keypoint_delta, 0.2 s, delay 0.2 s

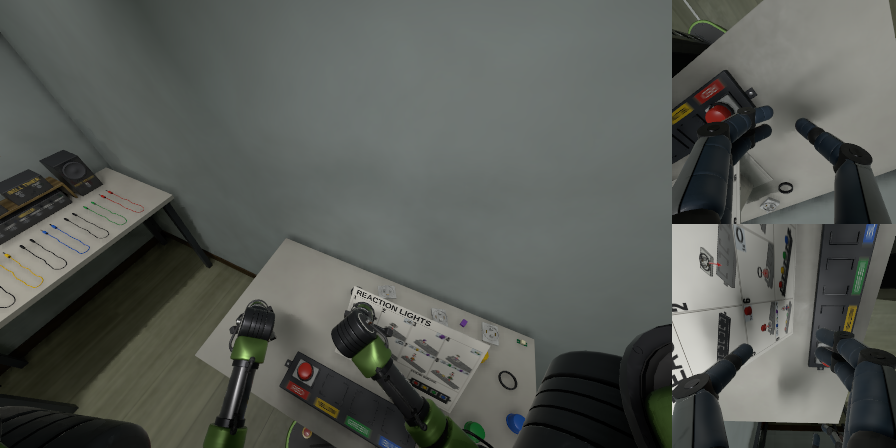R 71 782 243, 4 100 0, -35 2 -94, 69, tips 0 -44 145, 12 42 147, -12 42 147. L -227 845 278, 0 100 0, -46 0 89, 25, tips 0 21 145, 12 -20 147, -12 -21 147. Base. Camera 1024, 0 75 66, 100 0 0

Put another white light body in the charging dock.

R584444544537499479476500505t500500500i500502500m500502500 L500500500502500496498500504t500500500i500500500m500500500 B500500500
